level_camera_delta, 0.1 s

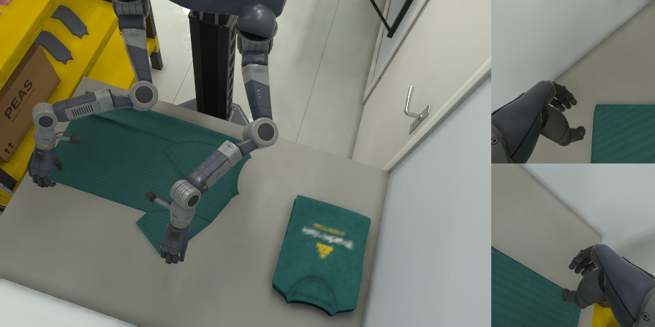R -562 1327 519, 0 100 0, -31 0 -95, 40, tips 15 20 124, 21 74 125, 4 74 125, -12 75 122, -28 77 109. L -149 1320 282, 0 100 -1, 30 1 95, 44, tips 15 -17 124, 21 -76 125, 4 -77 125, -12 -77 122, -28 -79 109. Base. Camera 1409, 6 91 40, 100 -6 0

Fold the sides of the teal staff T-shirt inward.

R491503509500500500501t500499500i500500500m500500500r500500500l500500500 L494506504500500500499t500500500i500501500r500500500l500499500 B500500500
